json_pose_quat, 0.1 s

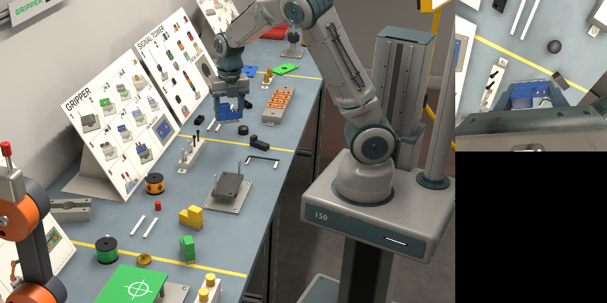R 16 -444 107, 0 -1 -100, -73 68 -1, 59. Base. Camera 1366 377 899, -74 -45 -50, -52 85 0
{"arm": {"position": [0.016, -0.444, 0.107], "rotation": [0.001, 0.397, -0.918, 0.003], "gripper": 0.059}, "base": [0.000, 0.000, 0.000]}

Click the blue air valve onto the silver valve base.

{"arm": {"position": [-0.042, -0.440, 0.106], "rotation": [0.001, 0.340, -0.940, 0.003], "gripper": 0.049}}
